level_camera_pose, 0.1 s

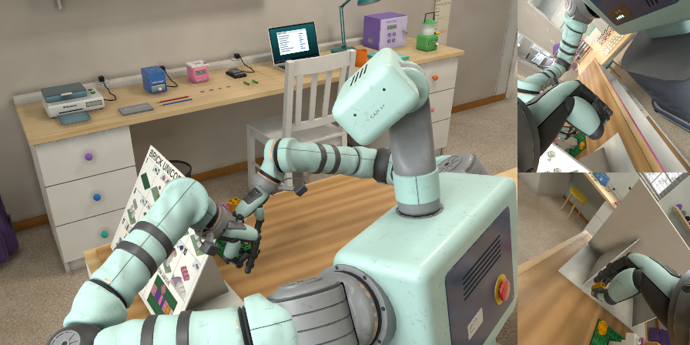R -47 652 974, -2 100 -4, -88 -3 -48, 9, tips 13 27 104, 20 48 106, 5 50 105. L -45 586 775, 3 100 1, -84 3 -54, 0, tips 18 -37 67, 15 -40 105, 5 -37 63. Base. Camera 797, -2 45 89, 100 4 0
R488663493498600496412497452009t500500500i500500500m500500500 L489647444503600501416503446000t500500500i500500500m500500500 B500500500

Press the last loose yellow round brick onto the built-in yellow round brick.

R485656504498600495413496451000t501505499i499497499m500498500 L489646444t501500500i500500501
